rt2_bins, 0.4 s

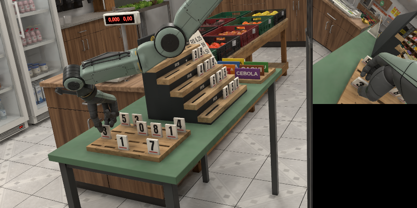R 662 24 852, -1 -2 -100, -28 -96 3, 28, tips 19 33 149, 31 80 150, 8 80 149, -13 48 80. Base. Camera 19 1319 1391, 30 -90 -32, -95 -27 -13

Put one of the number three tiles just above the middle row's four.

0 128 128 128 128 128 128 203 128 131 128 128 124 128 128 126 128 128 128 128 128 128 128
